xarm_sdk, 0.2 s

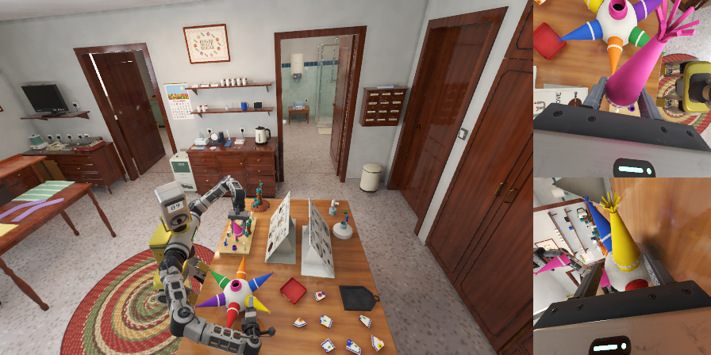R 448 -359 117, -7 93 -36, 4 -36 -93, 74. L 375 -36 294, -10 -44 -89, -97 23 0, 52. Base. Camera 571 -951 1176, -2 86 -51, 100 -2 -6
right.set_servo_cartesian([447.5, -358.8, 117.1, -111.3, -0.4, 4.7])
right.set_gripper_position(571)
left.set_servo_cartesian([375.0, -35.6, 293.7, 179.8, -26.9, -102.9])
left.set_gripper_position(400)
base.move(0.0, 0.0, 0.0)

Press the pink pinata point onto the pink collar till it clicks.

right.set_servo_cartesian([429.6, -378.9, 149.3, -112.2, -0.6, 2.5])
left.set_servo_cartesian([373.5, -86.9, 276.7, 180.2, -31.3, -104.2])
left.set_gripper_position(323)
base.move(-0.2, 0.0, 0.0)
